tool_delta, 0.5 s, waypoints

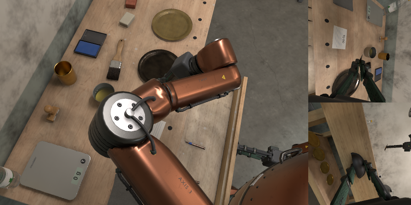R 391 1065 263, -96 0 28, 0 -100 0, 32. L 28 762 407, -59 81 5, -71 -54 45, 6. Camera 1113, 2 91 41, 100 -2 0

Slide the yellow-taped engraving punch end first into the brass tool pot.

R501501497500500500468 L517658586481509568494
